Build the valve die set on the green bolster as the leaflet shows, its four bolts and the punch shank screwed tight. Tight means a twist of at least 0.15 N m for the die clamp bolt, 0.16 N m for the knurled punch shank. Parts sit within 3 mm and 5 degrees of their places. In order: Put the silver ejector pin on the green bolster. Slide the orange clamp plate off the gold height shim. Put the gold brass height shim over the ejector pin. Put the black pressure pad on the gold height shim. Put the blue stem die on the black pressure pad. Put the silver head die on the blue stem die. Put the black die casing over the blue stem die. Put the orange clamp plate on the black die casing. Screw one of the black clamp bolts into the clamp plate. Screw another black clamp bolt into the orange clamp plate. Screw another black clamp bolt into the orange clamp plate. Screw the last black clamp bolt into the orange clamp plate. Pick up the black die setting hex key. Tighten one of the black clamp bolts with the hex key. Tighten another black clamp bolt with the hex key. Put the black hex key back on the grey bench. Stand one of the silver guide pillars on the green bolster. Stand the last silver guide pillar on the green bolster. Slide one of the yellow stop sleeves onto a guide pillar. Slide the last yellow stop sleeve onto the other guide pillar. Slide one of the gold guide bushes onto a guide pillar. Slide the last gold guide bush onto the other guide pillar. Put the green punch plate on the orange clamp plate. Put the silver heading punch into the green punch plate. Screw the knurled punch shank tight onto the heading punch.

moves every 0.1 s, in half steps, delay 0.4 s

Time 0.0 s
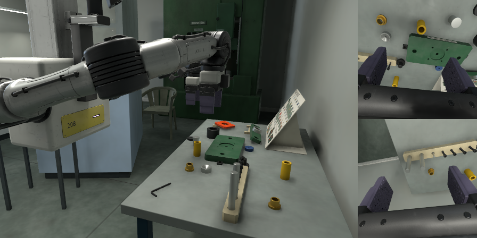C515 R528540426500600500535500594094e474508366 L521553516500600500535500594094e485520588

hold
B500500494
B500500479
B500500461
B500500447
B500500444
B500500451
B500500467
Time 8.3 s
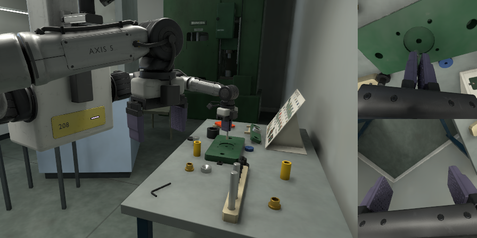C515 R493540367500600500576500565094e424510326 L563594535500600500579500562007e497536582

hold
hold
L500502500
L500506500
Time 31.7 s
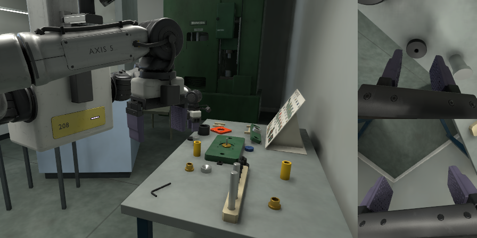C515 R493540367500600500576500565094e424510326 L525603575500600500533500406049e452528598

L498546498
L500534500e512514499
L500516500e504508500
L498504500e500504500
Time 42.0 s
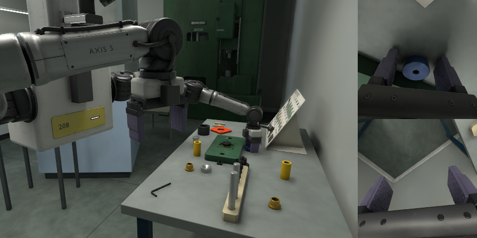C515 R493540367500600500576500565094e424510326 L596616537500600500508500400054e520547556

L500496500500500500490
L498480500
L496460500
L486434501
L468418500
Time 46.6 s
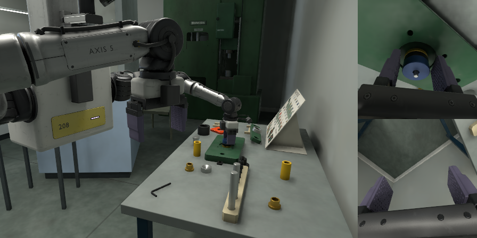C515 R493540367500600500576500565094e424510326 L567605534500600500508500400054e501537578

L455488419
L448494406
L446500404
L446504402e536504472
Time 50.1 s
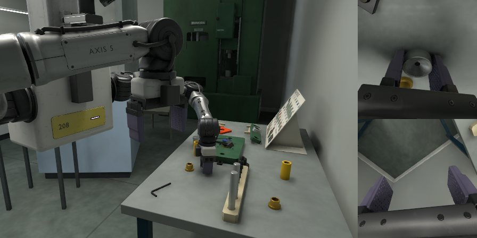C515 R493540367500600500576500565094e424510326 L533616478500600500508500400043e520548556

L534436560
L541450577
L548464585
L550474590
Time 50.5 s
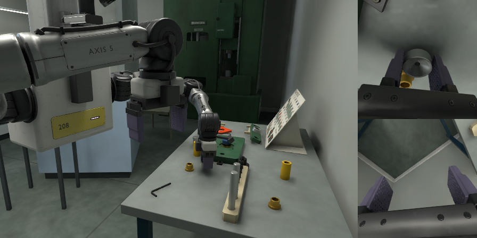C515 R493540367500600500576500565094e424510326 L535607481500600500508500400043e517543561

L552482592
L550486592
L550490590
L552494590
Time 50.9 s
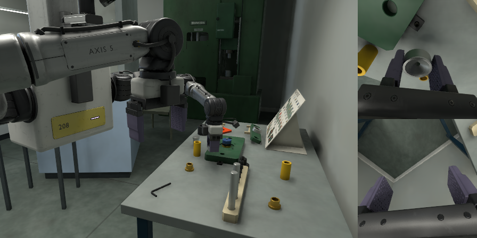C515 R493540367500600500576500565094e424510326 L544597497500600500508500400043e508539572

L550500588
L546502583
L536508565
L525514544
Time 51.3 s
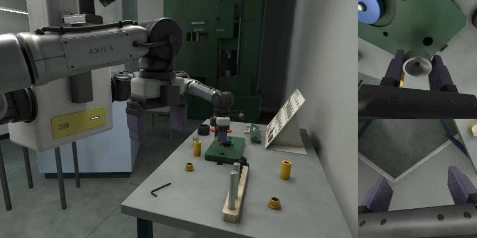C515 R493540367500600500576500565094e424510326 L555595517500600500508500400043e501537578

L513512521
hold
hold
hold
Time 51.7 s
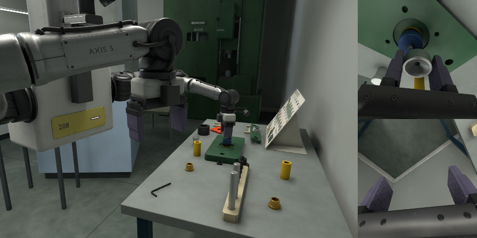C515 R493540367500600500576500565094e424510326 L563596532500600500508500400043e498536580

hold
L498500498
L498504498
L500508500
L500510500
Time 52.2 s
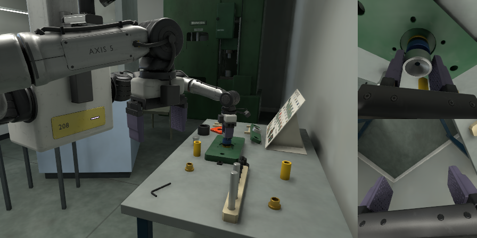C515 R493540367500600500576500565094e424510326 L564597534500600500508500400043e498536580

L500510500
L500508500
L500508500
L500506500
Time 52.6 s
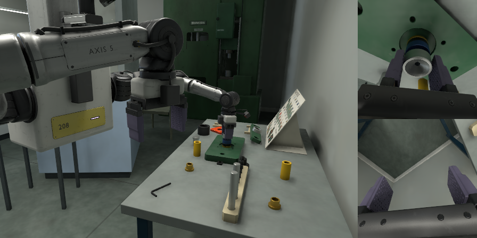C515 R493540367500600500576500565094e424510326 L564599534500600500508500400043e499536580

hold
hold
hold
L500500500500500500510
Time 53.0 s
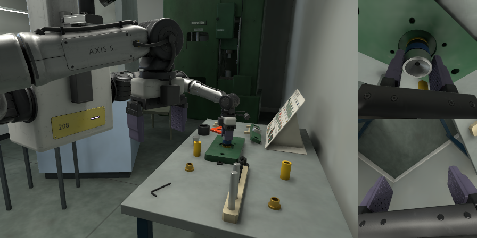C515 R493540367500600500576500565094e424510326 L564601534500600500508500400043e499537580

hold
hold
hold
hold
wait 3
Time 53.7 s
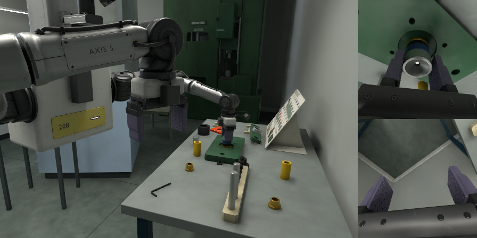C515 R493540367500600500576500565094e424510326 L564601534500600500508500400052e499537580

L500482500500500500535
L500464504
L497458516
L492464532500496502500
L482478559500492502500
L476492583500490500500
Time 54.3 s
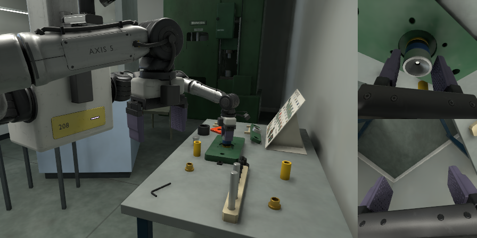C515 R493540367500600500576500565094e424510326 L564598534500600500508500400053e498536580

L471500596500488500500e441490536
L471500598500486500500e442496534
L471500600500484500500
L471500600500482500500
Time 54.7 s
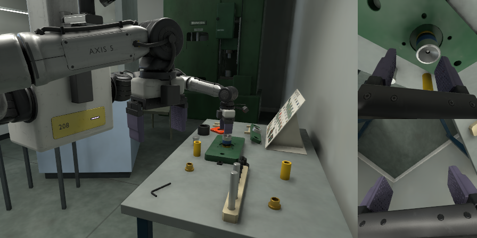C515 R493540367500600500576500565094e424510326 L562592540500600500511500401071e494534583

L469502600500482500500
L471500600500484500500
L471500600502484500500
L471500598502484500500
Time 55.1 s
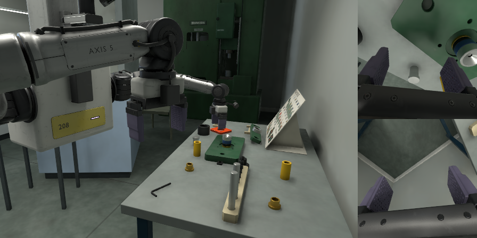C515 R493540367500600500576500565094e424510326 L556592564500600500522500403088e478532592

L474508592500486500500
L477520581500490500500e478506507
L484532553500494500500
L492536526500496500500
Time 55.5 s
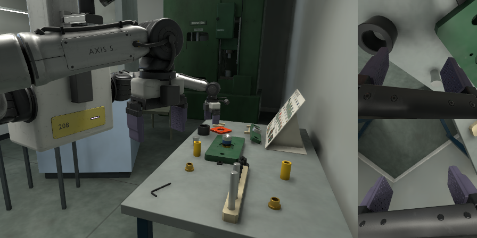C515 R493540367500600500576500565094e424510326 L549592585500600500534500406088e469530595

L497524510
hold
hold
hold
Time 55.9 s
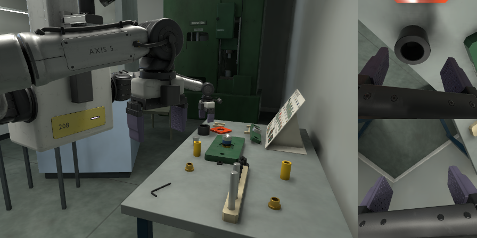C515 R493540367500600500576500565094e424510326 L545596599500600500540500408088e466531596

L492512495
L484526493
L486540493
L494546498500498500500
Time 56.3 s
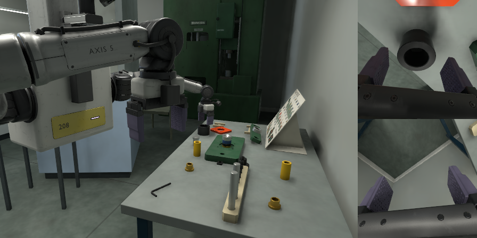C515 R493540367500600500576500565094e424510326 L545599601500600500541500409088e466531596

L500540500
L502530500
L500516500
hold
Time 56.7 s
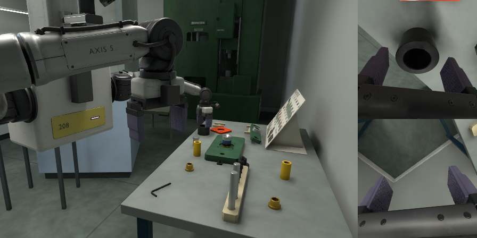C515 R493540367500600500576500565094e424510326 L543606600500600500541500409088e467531596

hold
hold
L500500500500500500460
L500500500500500500460
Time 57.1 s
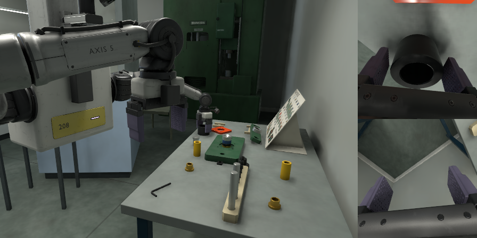C515 R493540367500600500576500565094e424510326 L543611600500600500542500409088e468532595

L500500500500500500460
L500500500500500500460
L500500500500500500460
L500500500500500500490
L500496500500500500490
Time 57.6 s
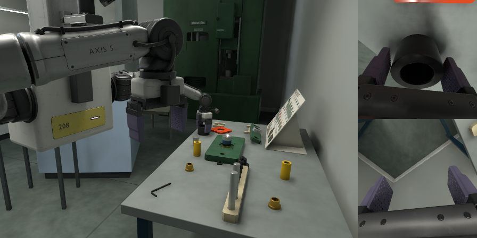C515 R493540367500600500576500565094e424510326 L543611600500600500542500409079e468532595

L500480498500500500490
L502458494
L511430479
L521410459e488494503
L529416432
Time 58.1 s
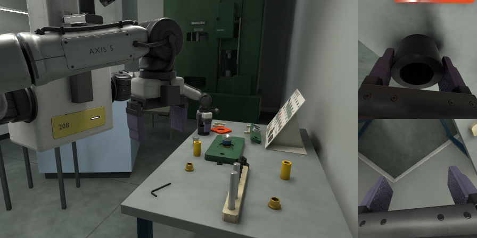C515 R493540367500600500576500565094e424510326 L543611600500600500542500409072e468532595

L534434410
L535456398
L537464396
L539472394
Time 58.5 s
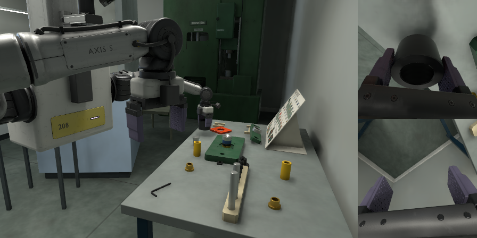C515 R493540367500600500576500565094e424509326 L545597593500600500542500409072e466530596

L539478394
L539484392e564516472
L537488392e566518468
L537492396
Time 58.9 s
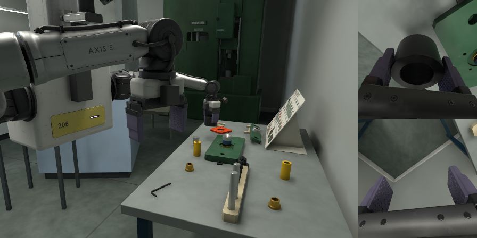C515 R493540367500600500576500565094e424509326 L552589572500600500542500409072e476530593

L535494402
L527504422
L520510447
L510506477
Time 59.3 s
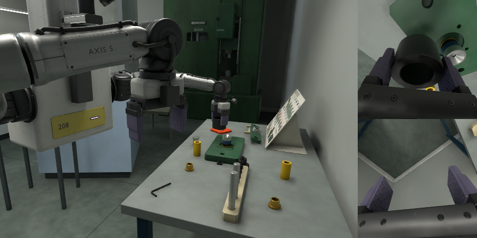C515 R493540367500600500576500565094e424510326 L559587549499600500542500409072e489533586

hold
hold
hold
hold
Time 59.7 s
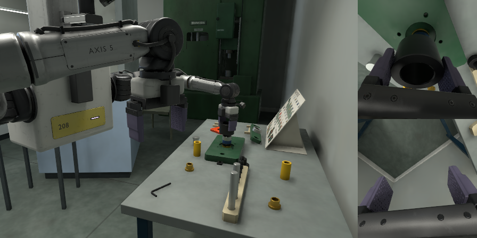C515 R493540367500600500576500565094e424510326 L564589534499600500542500409072e497535581

hold
L504492500
hold
L504492500
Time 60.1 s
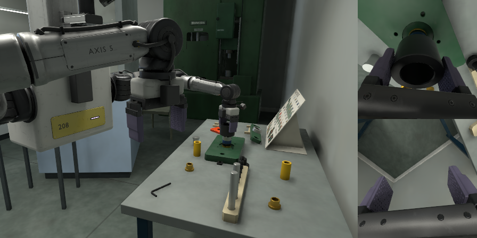C515 R493540367500600500576500565094e424510326 L564589534500600500542500409072e498535581

hold
hold
hold
L502494502
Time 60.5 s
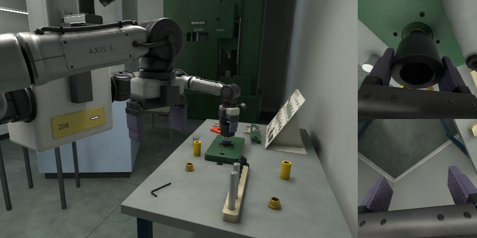C515 R493540367500600500576500565094e424510326 L564589534500600500542500409072e498535580

L500498500
L500500500502500500500
L502502500
L502504502
L502506502
L502504502
L502504500
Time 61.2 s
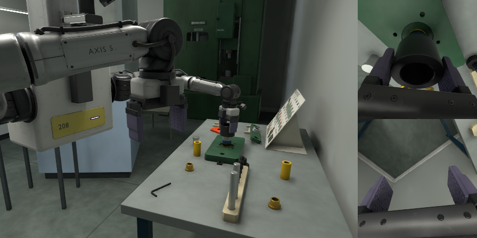C515 R493540367500600500576500565094e424510326 L564590533500600500542500409072e498535580

L502504500
L502504500
L502504500
L502504502
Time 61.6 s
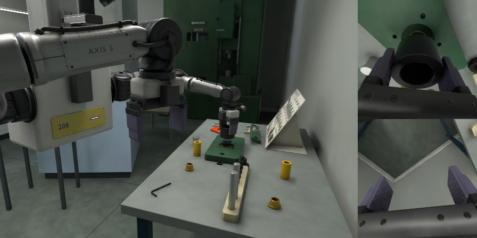C515 R493540367500600500576500565094e424510326 L564592534499600500542501409072e498536580

L502504502
L502502500
L502504500
L502504500
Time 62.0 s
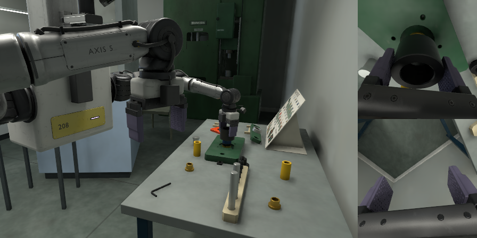C515 R493540367500600500576500565094e424510326 L564595533499600500542501409072e499536580

L502504502
L502502502
L502504500
L502504500
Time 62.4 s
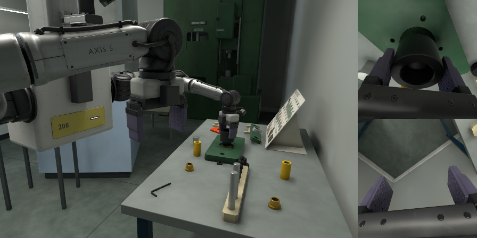C515 R493540367500600500576500565094e424510326 L564597533500600500542501409072e499536580

L502504500
L502504502
L502504502
L502504500
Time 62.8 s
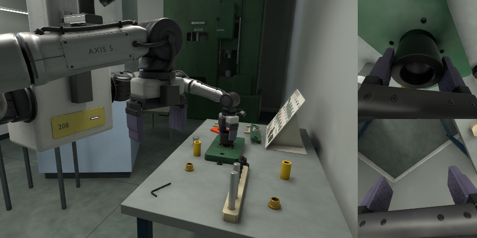C515 R493540367500600500576500565094e424510326 L564600533499600500542500409072e499537579

L502504500
L502504500
L502502500
L502502500
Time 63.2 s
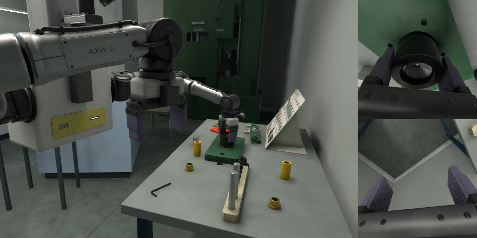C515 R493540367500600500576500565094e424510326 L564602534499600500542501409072e500537579

hold
L502496502
hold
hold
